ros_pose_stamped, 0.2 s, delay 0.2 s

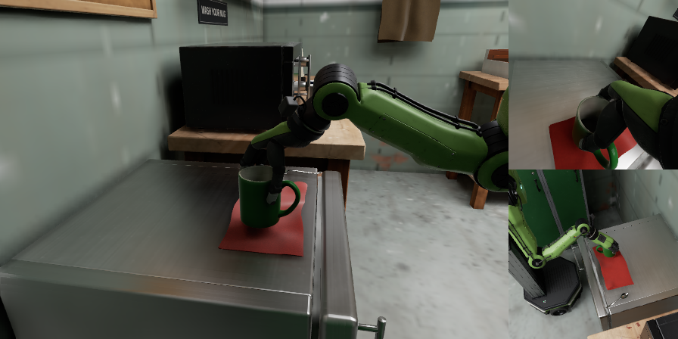R 491 -275 89, 21 20 -96, 70 -72 0, 70, tips 15 5 124, 21 90 125, 4 91 125, -13 86 122. Camera 389 282 354, 18 -91 -37, -98 -19 -2
pose: {position: {x: 0.4914, y: -0.2750, z: 0.0888}, orientation: {x: -0.917, y: -0.372, z: -0.137, w: 0.053}}
gripper: {position: 0.0704}
thumb: {thumb_x: 0.0151, thumb_y: 0.0052, thumb_z: 0.1243}
index: {index_x: 0.0212, index_y: 0.0898, index_z: 0.1250}
middle: {middle_x: 0.0039, middle_y: 0.0914, middle_z: 0.1251}
ring: {ring_x: -0.0133, ring_y: 0.0858, ring_z: 0.1217}

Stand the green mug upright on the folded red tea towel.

pose: {position: {x: 0.4897, y: -0.2748, z: 0.0869}, orientation: {x: -0.916, y: -0.373, z: -0.136, w: 0.054}}
gripper: {position: 0.0557}
thumb: {thumb_x: 0.0165, thumb_y: 0.0391, thumb_z: 0.1192}
index: {index_x: 0.0202, index_y: 0.0685, index_z: 0.1240}
middle: {middle_x: 0.0040, middle_y: 0.0798, middle_z: 0.1242}
ring: {ring_x: -0.0127, ring_y: 0.0809, ring_z: 0.1216}
